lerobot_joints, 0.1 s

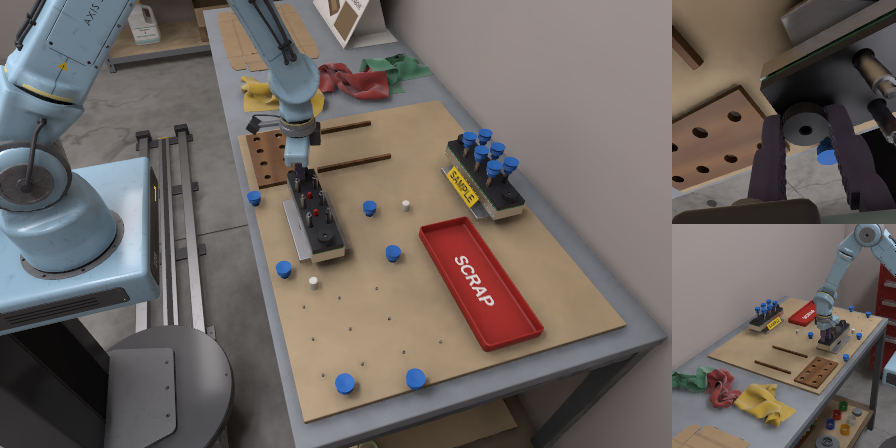R joints -17 39 -4 120 1 25 17, 488 103 94, 0 0 -100, -28 -96 0, 27. Torso joints 530. Base. Camera 368 -617 683, 18 66 -73, 96 -27 -2
{"j1.pos": -17.0, "j2.pos": 39.0, "j3.pos": -4.5, "j4.pos": 119.5, "j5.pos": 0.8, "j6.pos": 25.1, "j7.pos": 16.7, "grip.pos": 37, "t1.pos": 530.2, "forward.pos": 0.0, "left.pos": 0.0, "turn_left.pos": 0.0}

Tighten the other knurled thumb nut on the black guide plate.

{"j1.pos": -22.0, "j2.pos": 39.8, "j3.pos": -11.6, "j4.pos": 118.6, "j5.pos": 11.8, "j6.pos": 26.9, "j7.pos": 34.6, "grip.pos": 24, "t1.pos": 530.3, "forward.pos": 0.0, "left.pos": -0.2, "turn_left.pos": 0.0}
